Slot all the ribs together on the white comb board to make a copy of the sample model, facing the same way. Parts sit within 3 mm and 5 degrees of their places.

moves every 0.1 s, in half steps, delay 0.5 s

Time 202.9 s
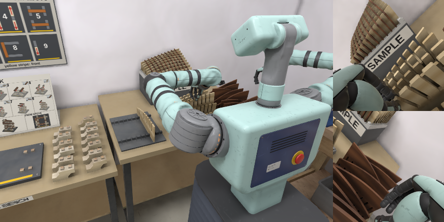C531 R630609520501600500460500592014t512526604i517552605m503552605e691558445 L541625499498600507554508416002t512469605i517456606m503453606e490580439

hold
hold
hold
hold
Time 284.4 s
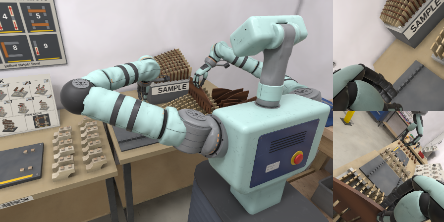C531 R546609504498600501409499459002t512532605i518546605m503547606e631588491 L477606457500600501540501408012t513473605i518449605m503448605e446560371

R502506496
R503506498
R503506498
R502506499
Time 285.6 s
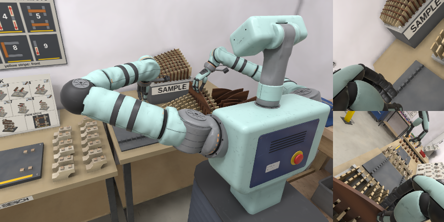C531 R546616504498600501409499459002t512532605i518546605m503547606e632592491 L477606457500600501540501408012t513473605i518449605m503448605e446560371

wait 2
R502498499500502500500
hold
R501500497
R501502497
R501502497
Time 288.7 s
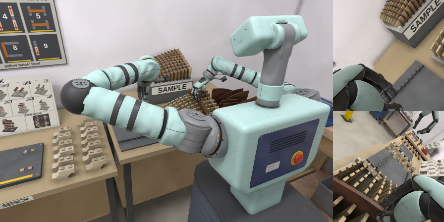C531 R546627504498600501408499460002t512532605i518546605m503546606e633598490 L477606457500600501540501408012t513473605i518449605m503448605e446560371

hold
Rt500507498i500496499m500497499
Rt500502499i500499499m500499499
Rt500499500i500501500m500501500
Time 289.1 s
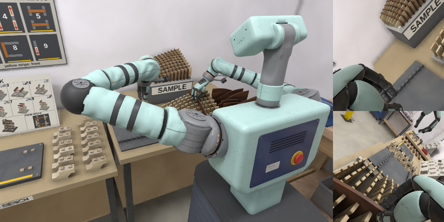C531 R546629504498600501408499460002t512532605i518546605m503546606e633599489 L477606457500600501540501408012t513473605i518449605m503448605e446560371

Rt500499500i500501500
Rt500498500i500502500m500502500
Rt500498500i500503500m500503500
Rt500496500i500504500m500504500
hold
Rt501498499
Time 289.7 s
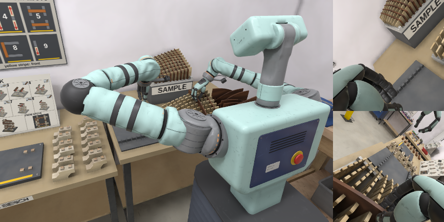C531 R546629504498600501408499460004t512531605i518547605m503547606e633600489 L477606457500600501540501408012t513473605i518449605m503448605e446560371

Rt501500499
hold
hold
R502496499
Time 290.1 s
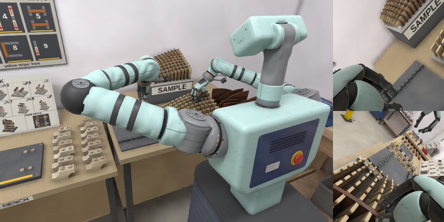C531 R546629504498600501408499460009t512528605i518550605m503550606e633599489 L477606457500600501540501408012t513473605i518449605m503448605e446560371

R502494499
R501492497
hold
R503496498
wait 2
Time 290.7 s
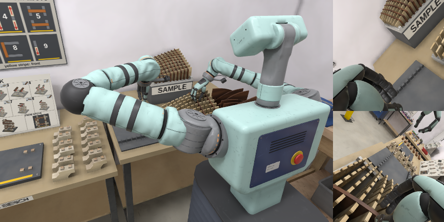C531 R546629504498600501408499460012t513527604i518551605m503552606e633599489 L477606457500600501540501408012t513473605i518449605m503448605e446560371

hold
R502490499
R502482499
R502472496
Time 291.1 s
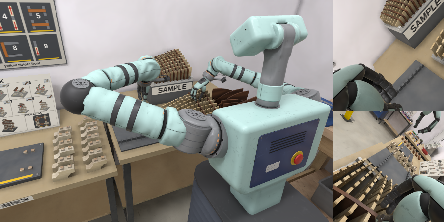C531 R546628504498600501408499460012t513527604i518551605m503552606e633599489 L477606457500600501540501408012t513473605i518449605m503448605e446560371

R503462498
R507450500500504500500
R512444505498508501500
R521454513499516503500
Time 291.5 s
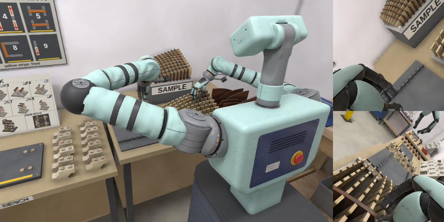C531 R546627504498600501408499460012t513527604i518551605m503552606e633599490 L477606457500600501540501408012t513473605i518449605m503448605e446560371

R534472522501526502500
R541486527500532500500
R545494530500534500500
R547500530500534500500
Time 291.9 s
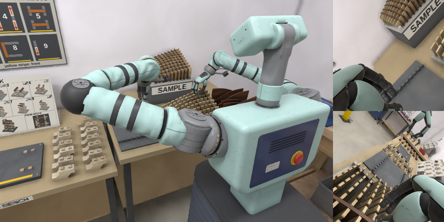C531 R547618505498600501408499462012t513527604i518551605m503552606e633594490 L477606457500600501540501408012t513473605i518449605m503448605e446560371

R547502530500534500500
R545502530500534500500
R545502530500536500500
R545502530501536502500
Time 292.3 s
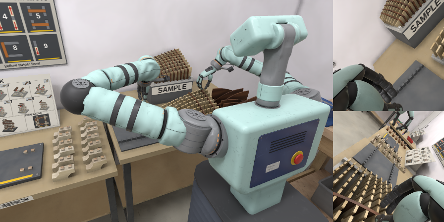C531 R554613510498600501402498481012t513527604i518551605m503552606e641590490 L477606457500600501540501408012t513473605i518449605m503448605e446560371

R544504528501534502500
R544506528500534500500
R545508530500534500500
R543510531500536500500
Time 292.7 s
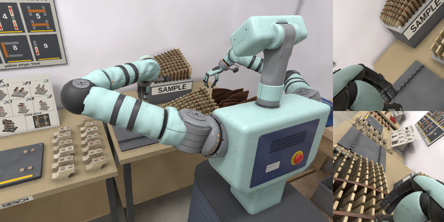C531 R564614517498600502400498508012t513527604i518551605m503552606e651589487 L477606457500600501540501408012t513473605i518449605m503448605e446560371

R543510531500536500500
R543510531500534500500
R543512531500534500500
R544512528502536499500
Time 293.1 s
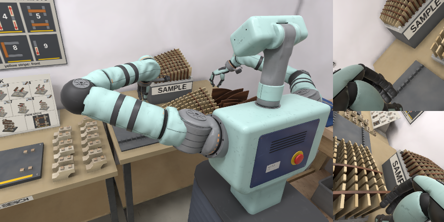C531 R574616524498600503406497535012t513527604i518551605m503552606e660587483 L477606457500600501540501408012t513473605i518449605m503448605e446560371

R544512528503536501500
R545514530501534502500
R544514528500534500500
R541514527502532499500
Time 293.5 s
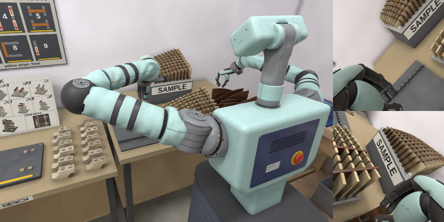C531 R583619531498600502419497558012t513527604i518551605m503552606e665586480 L477606457500600501540501408012t513473605i518449605m503448605e446560371

R536512526502528499500
R531510522500524500500
R525510516500522500500
R520512511500518500500
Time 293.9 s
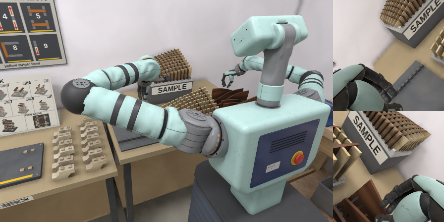C531 R593623538498600503438496578012t513527604i518551605m503552606e669585477 L477606457500600501540501408012t513473605i518449605m503448605e446560371

R517512509502512499500
R512510505502508499500
R508508502500506500500
hold
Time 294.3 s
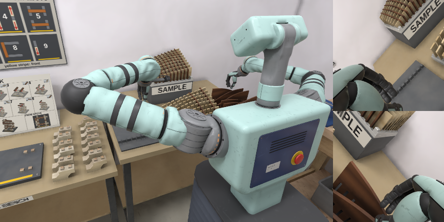C531 R601626544499600503455496589012t513527604i518551605m503552606e671585476 L477606457500600501540501408012t513473605i518449605m503448605e446560372

hold
hold
hold
hold
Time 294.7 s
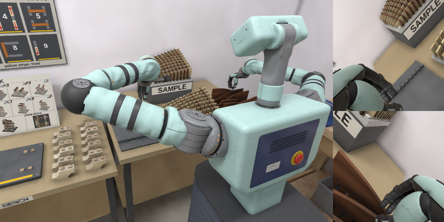C531 R604629546499600504464496593012t513527604i518551605m503552606e671586476 L477606457500600501540501408012t513473605i518449605m503448605e446560371

R498496497
hold
R499496498
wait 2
R501498497
R501502497
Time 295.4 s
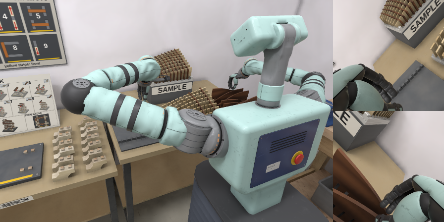C531 R604629546499600504464496593012t513527604i518551605m503552606e671586476 L477606457500600501540501408012t513473605i518449605m503448605e446560371

R502506499500502500500e497498502
R502506499
R500506500
R500510500
R502508499
R502508499
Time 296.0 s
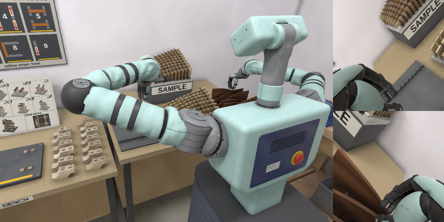C531 R604630546499600504464496593012t513527604i518551605m503552606e671586476 L477606457500600501540501408012t513473605i518449605m503448605e446560372

R501508497
R501508497
R501506497
R502506496
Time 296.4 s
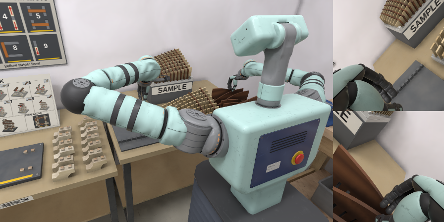C531 R604632547499600504465496594012t513527604i518551605m503552606e671586476 L477606457500600501540501408012t513473605i518449605m503448605e446560372

R502506496
R500496500
hold
hold
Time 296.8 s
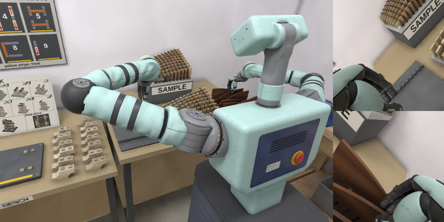C531 R604635547499600504465496594012t513527604i518551605m503552606e671588476 L477606457500600501540501408012t513473605i518449605m503448605e446560371

hold
hold
hold
Ri500499500m500498500
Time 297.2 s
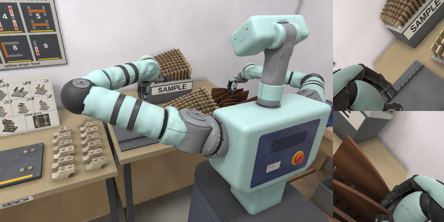C531 R604636547499600504465496594012t513527604i518551605m503551606e671588476 L477606457500600501540501408012t513473605i518449605m503448605e446560372

R502498496t500502499i500498499m500498499
R501498495501500502500t500500501i500499500m500499500
Rt500501500i500499500m500499500
R500498496t500505499i500497499m500498499
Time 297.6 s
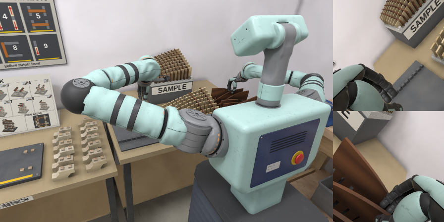C531 R604635547499600504465496594012t513527604i518551605m503551606e671588476 L477606457500600501540501408012t513473605i518449605m503448605e446560371

R500500496t500501500i500499500m501500500
R501502497
hold
hold
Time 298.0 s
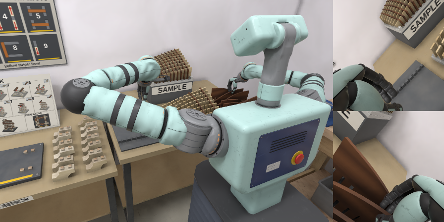C531 R604635546499600504465496594009t513528604i518550605m503550605e671588476 L477606457500600501540501408012t513473605i518449605m503448605e446560372

Rt500501500i500499500m500499500
Rt500505500i500495500m499495500
hold
Rt500505500i500495500m500495500
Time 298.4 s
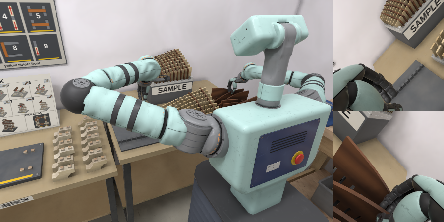C531 R604636546499600504465496594007t513530604i518549605m504549605e671588476 L477606457500600501540501408012t513473605i518449605m503448605e446560371

Rt500503499i500499499m500499499
Rt501507497i499497498m501498498
Rt501510496i499495498m500497498
hold
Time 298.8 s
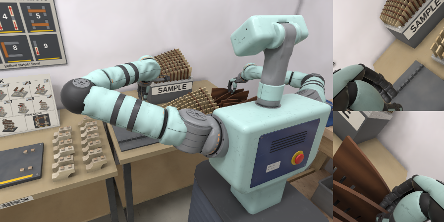C531 R604636546498600504465496594005t512531605i518547606m503548606e671588476 L477606457500600501540501408012t513473605i518449605m503448605e446560372

hold
hold
R501492497i500495498
R501488497
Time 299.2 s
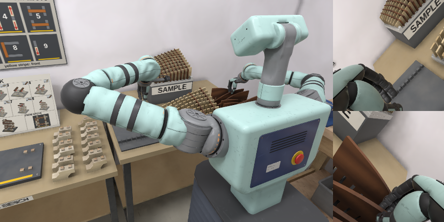C531 R604636546499600504465496594003t512531605i518546605m504547605e671588476 L477606457500600501540501408012t513473605i518449605m503448605e446560372

R499484498
R498478497
R500472496
R501468497
R501464497500498500500
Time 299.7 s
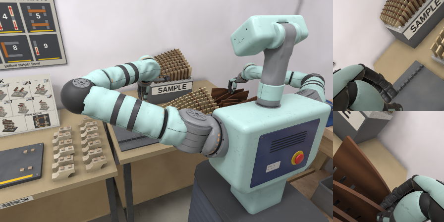C531 R604636546498600504465496594002t512532604i518546606m503547606e671588476 L477606457500600501540501408012t513473605i518449605m503448605e446560371

R500458496
R497452495
R497446495500498500500
R497448495500496500500
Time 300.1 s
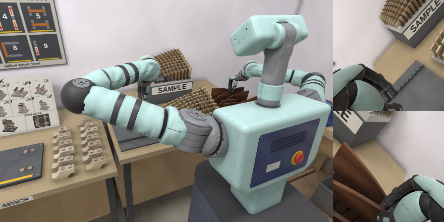C531 R604632546499600504465496594002t512532604i518546605m503547606e672586476 L477606457500600501540501408012t513473605i518449605m503448605e446560371

R495452496500496500500
R494456494500496500500
R493460492500496500500
R493464492500496500500
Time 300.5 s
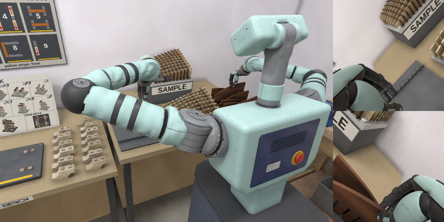C531 R604623546499600504464496593002t512532604i518546605m503547606e672583476 L477606457500600501540501408012t513473605i518449605m503448605e446560371

R494472494500496500500
R495478496
R497484495500498500500
R498490497
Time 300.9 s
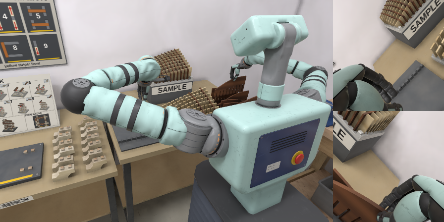C531 R603613545498600504461496592002t512532604i518546605m503547606e671579476 L477606457500600501540501408012t513473605i518449605m503448605e446560371

hold
hold
R500492496500498500500
R497488495502496499500
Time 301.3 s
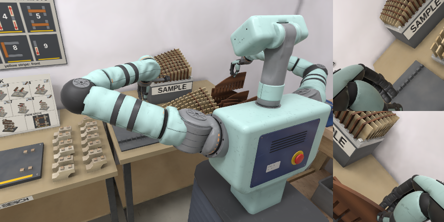C531 R601608544498600504459496591002t512532604i518546605m503547606e670577477 L477606457500600501540501408012t513473605i518449605m503448605e446560372

R493482492502496499500
R491478492500494500500
R487474489498492501500
R485470486500490500500
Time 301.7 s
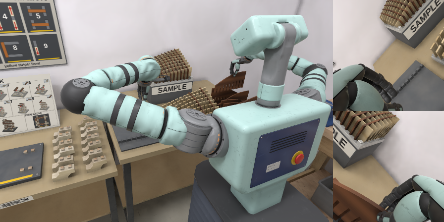C531 R601607544498600504458496591002t512532604i518546605m503547606e670577477 L477606457500600501540501408012t513473605i518449605m503448605e446560371

R478468482500486500500
R474470478500482500500
R470474476501480502500
R466480473501478502500
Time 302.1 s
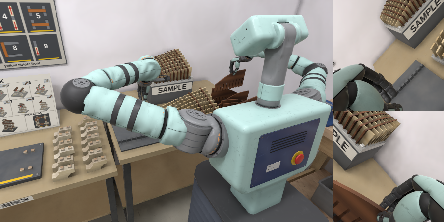C531 R600604543499600504455495589002t512532604i518546605m503547606e669576477 L477606457500600501540501408012t513473605i518449605m503448605e446560371

R463484471500474500500t501507498i499494498
R460488470500472500500
R458488471500472500500
R458488471498472501500
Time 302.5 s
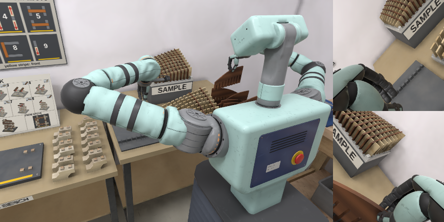C531 R595598540498600504446496584002t512532604i518546605m503547606e668574478 L477606457500600501540501408012t513473605i518449605m503448605e446560371

R460490470498472501500
R460490470501472502500
R460490470501474502500
R459492468498474501500
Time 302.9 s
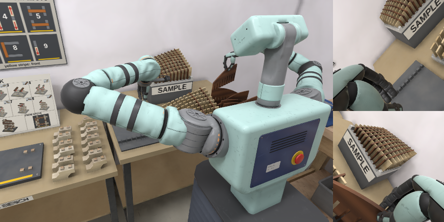C531 R587595534497600504431495572002t512532604i518546605m503547605e665575480 L477606457500600501540501408012t513473605i518449605m503448605e446560371

R459492468500472500500
R460492470501472502500
R460492470499472503500
R459494468500472500500
